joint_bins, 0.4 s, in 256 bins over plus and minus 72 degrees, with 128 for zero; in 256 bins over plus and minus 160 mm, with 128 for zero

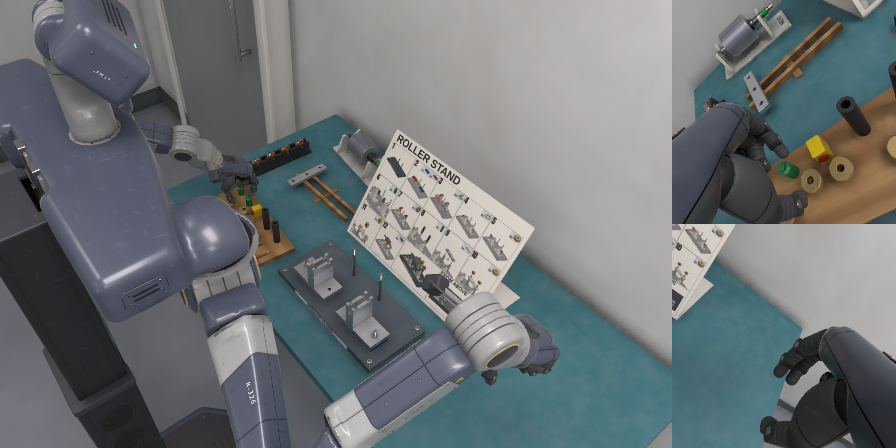R joints 102 75 -57 96 84 -87 -12, 364 -519 367, -1 0 -100, 100 0 -1, 41, tips 15 19 124, 23 74 126, 6 75 125, -10 40 66, -22 39 60. L joints 97 67 -126 108 31 -34 37, 387 321 75, 0 0 -100, -100 9 0, 22, tips 15 -21 124, 15 -73 125, 6 -44 74, -10 -40 66, -22 -39 60. Torso joints 735. Base. Camera -109 -733 1130, 42 56 -71, 79 -61 0

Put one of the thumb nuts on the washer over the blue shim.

128 128 128 128 128 128 128 107 128 128 128 128 128 128 128 128 128 128 128 128 128 128 128 129 119 124 121 121 131 128 59 128 128 128 128 128 128 128 128 128 128 128 128 128 128 128 128 128 128 128
